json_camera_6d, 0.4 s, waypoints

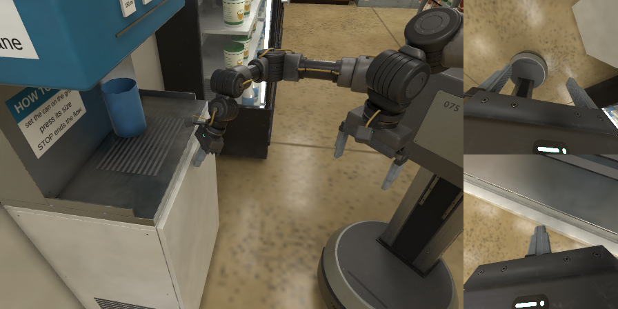R -116 27 978, -44 80 42, -42 -59 69, 0. L 279 27 627, 1 76 65, -58 -53 62, 110. Camera 1452, -1 -76 -65
{"right": {"position": [-0.116, 0.027, 0.978], "rotation": [-0.794, -0.124, -0.596, -0.423, -0.592, 0.686], "gripper": 0.000}, "left": {"position": [0.279, 0.027, 0.627], "rotation": [-0.816, 0.381, -0.435, -0.578, -0.526, 0.623], "gripper": 0.110}}

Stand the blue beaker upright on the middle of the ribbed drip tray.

{"right": {"position": [-0.106, -0.011, 0.945], "rotation": [-0.788, -0.123, -0.603, -0.430, -0.592, 0.682], "gripper": 0.011}, "left": {"position": [0.280, 0.027, 0.627], "rotation": [-0.816, 0.382, -0.434, -0.578, -0.527, 0.623], "gripper": 0.110}}
